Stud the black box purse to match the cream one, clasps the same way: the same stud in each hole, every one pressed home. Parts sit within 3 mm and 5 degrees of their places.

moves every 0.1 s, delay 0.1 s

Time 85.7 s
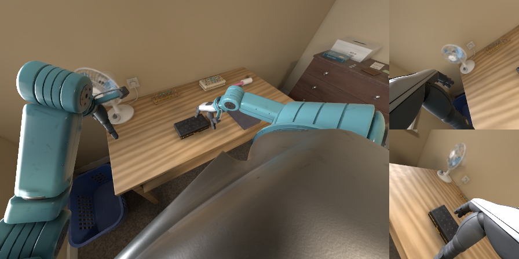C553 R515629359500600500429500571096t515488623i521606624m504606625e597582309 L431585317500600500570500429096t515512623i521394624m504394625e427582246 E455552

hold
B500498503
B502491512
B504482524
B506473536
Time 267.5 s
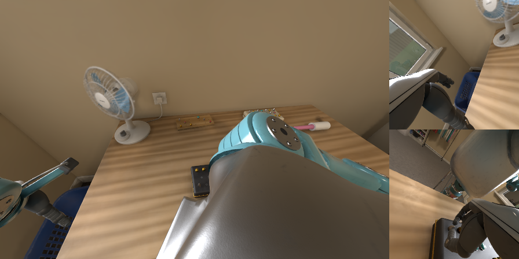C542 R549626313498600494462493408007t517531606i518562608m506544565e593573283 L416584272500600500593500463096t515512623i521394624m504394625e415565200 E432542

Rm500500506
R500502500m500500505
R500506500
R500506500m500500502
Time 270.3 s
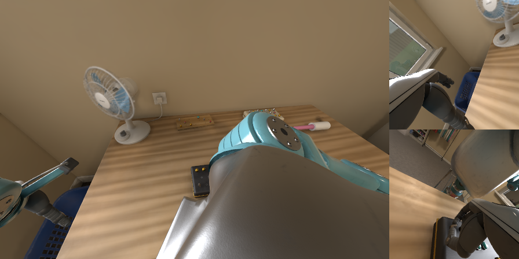C542 R548628313498600494462494408001t518534606i519557608m506544563e593574283 L416584272500600500593500463096t515512623i521394624m504394625e415565200 E432542

hold
hold
R500496500
R500493500
R500491500t501506497i501494497
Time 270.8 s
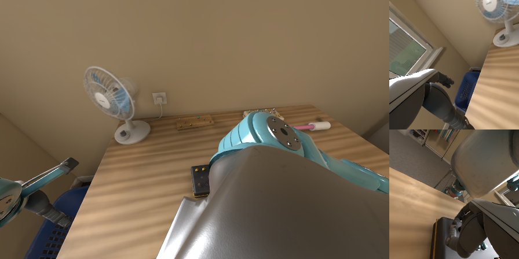C542 R548627313498600494462494408001t518534606i519556608m506545563e593573283 L416584272500600500593500463096t515512623i521394624m504394625e415565200 E432542

R500491500i501495498
R500492500t501504499m500501500
R499493501t500502500i500497500
R499495500t500502500
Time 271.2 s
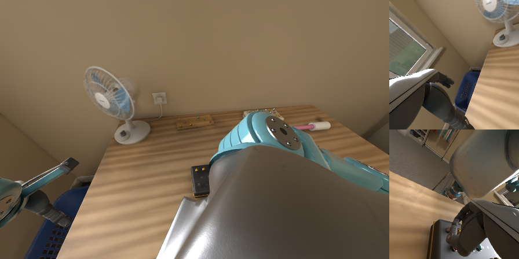C542 R548623313498600494462494408000t518539604i520552606m506545563e594572283 L416584272500600500593500463096t515512623i521394624m504394625e415565200 E432542

R500498500t499499502i499501502m500498511
Rt500503502i500500502
Rt500503501
Rt500502500i500499500
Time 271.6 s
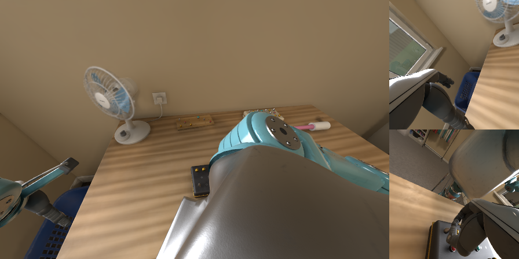C542 R548622313498600494462494408000t518539606i519552608m507543571e594571283 L416584272500600500593500463096t515512623i521394624m504394625e415565200 E432542

Rt500499500i500501499
Rt500495500i499505499
Rt500491501i499510500
Rt500490500i499511500
hold
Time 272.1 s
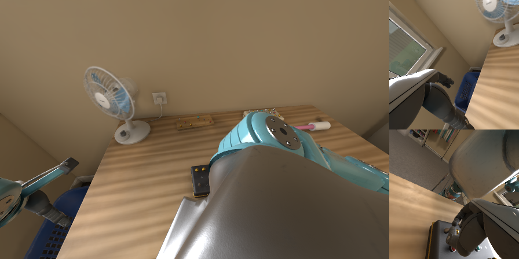C542 R548622313498600494462493408000t518536607i518557608m507543574e594571283 L416584272500600500593500463096t515512623i521394624m504394625e415565200 E432542

Rt500497499
hold
hold
R500498500
R500494500
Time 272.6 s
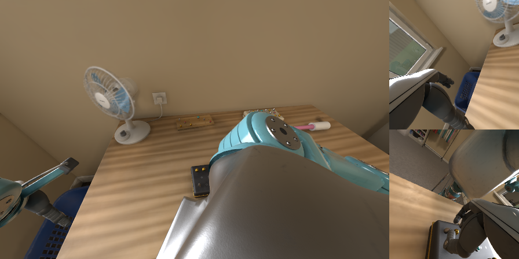C542 R548622313498600494462493408009t518529606i518565608m507543574e594571283 L416584272500600500593500463096t515512623i521394624m504394625e415565200 E432542

R500490501
R500486502
R498486507500503500500
R496490517500507500500
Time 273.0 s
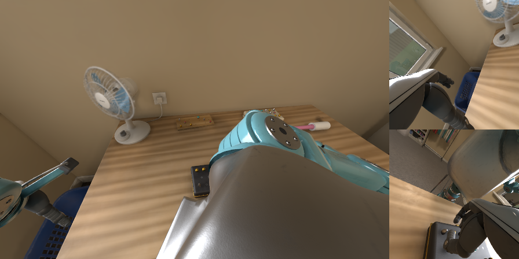C542 R548618314498600494462494408009t518529606i518565608m507543574e594570284 L416584272500600500593500463096t515512623i521394624m504394625e415565200 E432542

R494495527500512500500
R493498533500517500500
R491499537501519500500
R489498539501520500500
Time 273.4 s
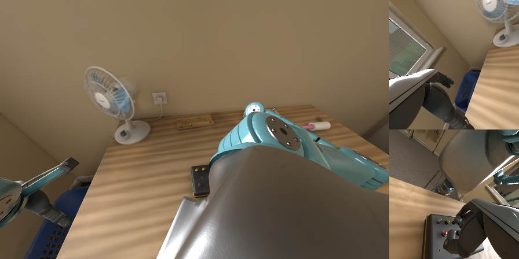C542 R546615323497600494448494415010t518529606i518565608m507543574e594571290 L416584272500600500593500463096t515512623i521394624m504394625e415565200 E432542

R489498540500520500500
R490499539500520500500
R491499538501520500500
R490498539501520500500
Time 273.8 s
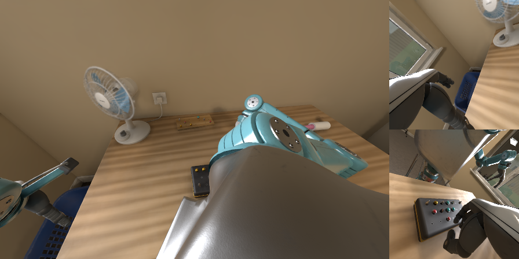C542 R541615340496600495426493433010t518529606i518565608m507543574e590573300 L416584272500600500593500463096t515512623i521394624m504394625e415565200 E432542

R490499540501520500500
R490501540501520500500
R490501539501520500500
R489501538500520500500
